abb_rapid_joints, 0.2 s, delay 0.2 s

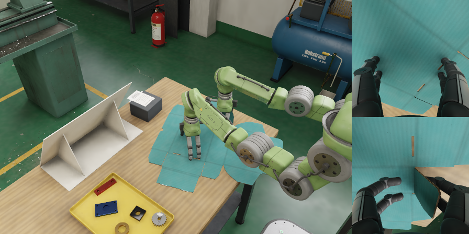R joints -12 14 67 19 53 -136 131, 559 -89 24, -12 2 -99, 36 -93 -6, 37, tips 18 -24 130, 18 30 131, -18 30 131, -18 -23 130. L joints -9 19 54 29 45 -128 17, 608 115 15, 0 0 -100, -79 61 0, 126, tips 19 74 147, 18 -74 147, -18 -74 147, -18 74 147. Torso joints 645. Base. Camera 74 871 1018, 47 -57 -67, -77 -63 0
T_ROB_R: MoveAbsJ [-11.7,14.2,66.7,18.9,53.1,-135.6,131.5], vmax, fine, tool0;
T_ROB_R: g_MoveTo 37.5;
T_ROB_R: Set_thumb [18.4,-23.9,130.5];
T_ROB_R: Set_index [18.4,29.6,130.7];
T_ROB_R: Set_middle [-18.4,30.2,130.8];
T_ROB_R: Set_ring [-18.4,-22.8,130.4];
T_ROB_L: MoveAbsJ [-8.9,19.2,54.0,29.0,45.4,-127.6,16.8], vmax, fine, tool0;
T_ROB_L: g_MoveTo 126.1;
T_ROB_L: Set_thumb [18.7,74.0,146.7];
T_ROB_L: Set_index [18.4,-73.9,146.6];
T_ROB_L: Set_middle [-18.4,-74.1,147.1];
T_ROB_L: Set_ring [-18.4,73.9,146.7];
Set_torso [644.6];
Set_base [0.0,0.0,0.0];

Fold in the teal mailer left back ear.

T_ROB_R: MoveAbsJ [-12.5,13.8,65.7,20.8,49.0,-134.8,130.5], vmax, fine, tool0;
T_ROB_R: g_MoveTo 34.6;
T_ROB_R: Set_thumb [18.4,-21.9,130.5];
T_ROB_R: Set_index [18.4,29.1,130.3];
T_ROB_R: Set_middle [-18.4,29.9,130.5];
T_ROB_R: Set_ring [-18.4,-14.9,130.3];
T_ROB_L: MoveAbsJ [-8.9,18.7,53.2,29.4,45.0,-126.5,16.4], vmax, fine, tool0;
T_ROB_L: g_MoveTo 116.8;
T_ROB_L: Set_thumb [18.6,71.0,147.8];
T_ROB_L: Set_index [18.4,-71.3,147.6];
T_ROB_L: Set_middle [-18.4,-71.2,148.5];
T_ROB_L: Set_ring [-18.4,69.6,147.8];
